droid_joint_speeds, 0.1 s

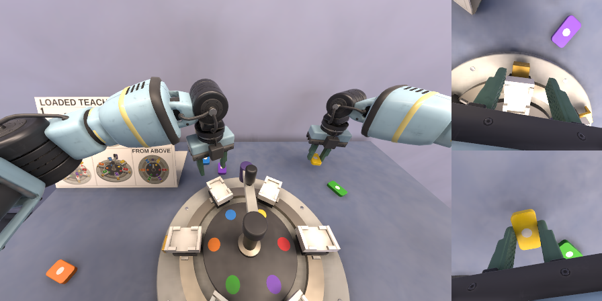R joints 130 42 -108 72 -80 81 38, 619 -335 60, 1 0 -100, -17 -98 0, 31. L joints 122 17 -83 91 -91 98 100, 519 40 113, 4 2 -100, 43 -90 0, 56. Torso joints 360. Base. Head 0 41. Camera 214 0 448, 75 0 -66, 0 -100 0

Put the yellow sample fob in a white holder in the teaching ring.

[0.26, 0.05, 0.00, 0.87, 0.03, 0.07, 1.10, 0.80, -0.03, -0.05, -0.14, -0.61, -0.38, -0.27, -1.16, 0.49, 0.009, 0.000, 0.000, 0.00, 0.00, 0.00]
